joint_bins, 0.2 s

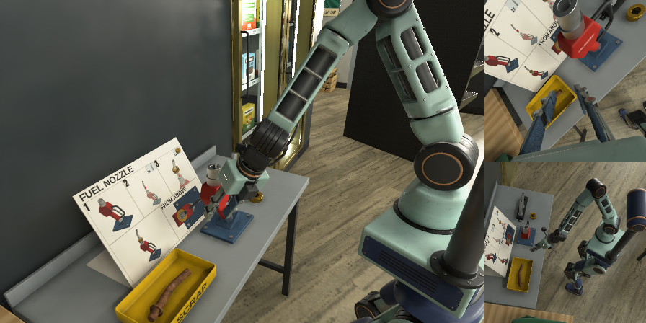R joints -12 28 46 125 97 -34 133, 401 344 212, 46 16 -87, -13 -96 -25, 46. Torso joints 380. Camera -152 719 720, 68 -56 -47, -64 -77 0

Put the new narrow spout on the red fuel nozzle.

148 116 118 158 62 145 162 94 128
